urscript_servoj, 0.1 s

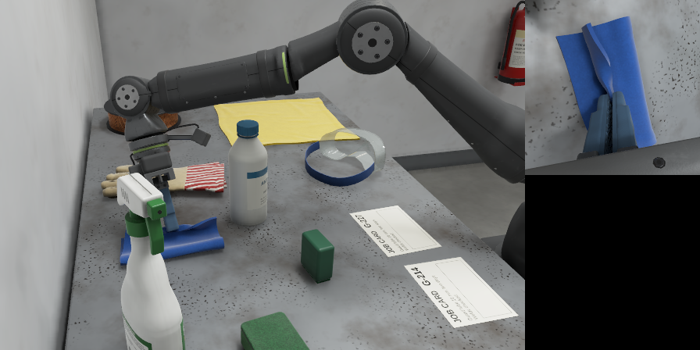R joints 20 61 42 22 96 -26, 674 -154 36, -16 45 -88, -4 89 46, 3. Camera 708 641 528, -21 -87 -45, -97 24 1
servoj([0.3542, 1.0623, 0.7333, 0.3797, 1.6731, -0.4548])
rq_move(247)

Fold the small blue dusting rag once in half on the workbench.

servoj([0.3566, 1.0646, 0.7286, 0.3800, 1.6765, -0.4564])
rq_move(184)
